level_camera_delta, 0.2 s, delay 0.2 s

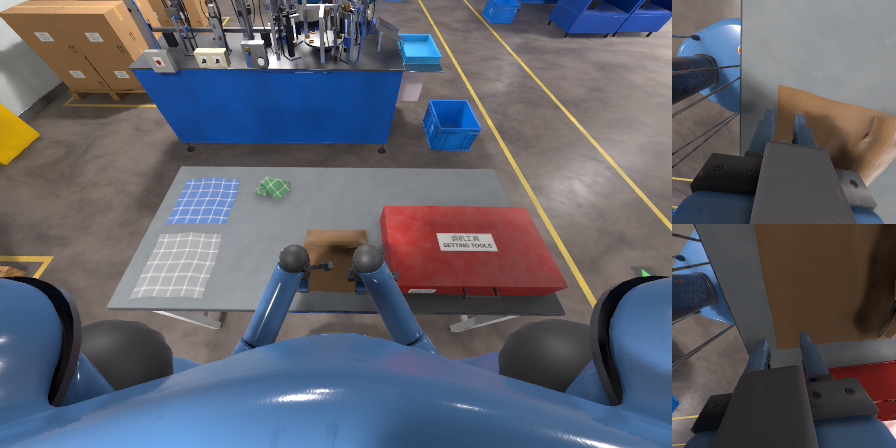R 83 764 231, 1 100 0, 0 0 100, 44. L -107 763 231, 0 100 0, 0 0 100, 29. Base. Head 0 58. Camera 1617, 0 85 53, 100 0 0

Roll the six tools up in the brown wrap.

R503518497500500501486 L500519500 B500500500
